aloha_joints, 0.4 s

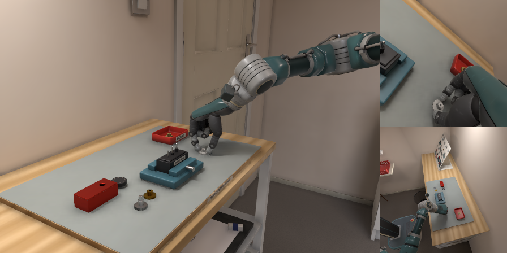R joints 70 49 -86 114 35 -72 76, 553 -121 28, 5 0 -100, 100 -5 5, 7, tips 15 31 124, 15 63 126, 6 43 74, -10 40 66, -22 39 59. Torso joints 630. Base. Camera 240 559 318, 44 -85 -30, -88 -47 2
[1.229, 0.857, -1.502, 1.987, 0.615, -1.261, 1.318, 0.08, 0.015, 0.031, 0.124, 0.015, 0.063, 0.126, 0.006, 0.043, 0.074, -0.010, 0.040, 0.066, -0.022, 0.039, 0.059, 0.630, 0.000, 0.000, 0.000]

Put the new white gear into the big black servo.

[1.228, 0.857, -1.502, 1.985, 0.614, -1.259, 1.318, 0.00, 0.015, 0.032, 0.125, 0.016, 0.053, 0.126, 0.006, 0.043, 0.074, -0.010, 0.040, 0.066, -0.021, 0.039, 0.059, 0.630, 0.000, 0.000, 0.000]
